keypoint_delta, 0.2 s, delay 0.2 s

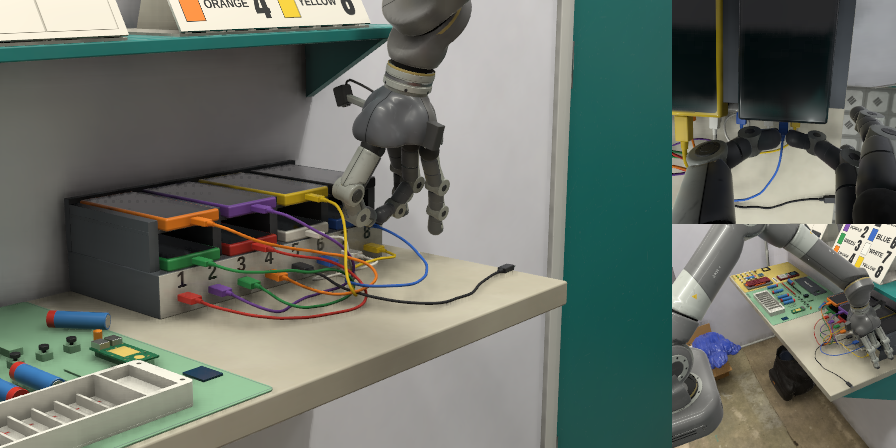R 46 293 1332, -22 96 15, 67 3 74, 5, tips 0 -16 158, 30 95 176, 0 12 160, -30 95 176. Camera 352, 0 22 98, 100 1 0

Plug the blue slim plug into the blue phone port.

R503503488505503499519499514t500495500i500516492m500506500r500517491
